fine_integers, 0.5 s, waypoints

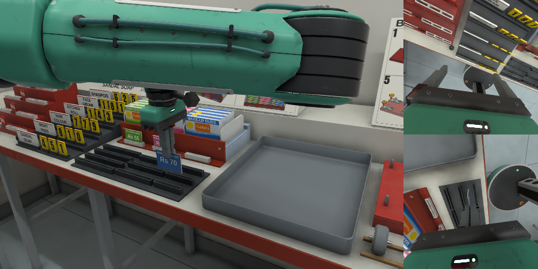R 390 -326 923, 1 0 -100, -97 23 -1, 2. L 557 249 1102, 0 0 -100, 0 -100 0, 110. Base. Camera -194 -627 1226, 87 32 -38, 33 -94 -5
39018,-32567,92259,-19487,24515,-71,172,55652,24872,110194,-31408,-6,20,11000,0,0,0

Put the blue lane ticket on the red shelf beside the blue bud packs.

53204,-33922,92533,-19512,24528,-53,0,55736,24864,110169,-31412,-3,35,11000,1,13,0
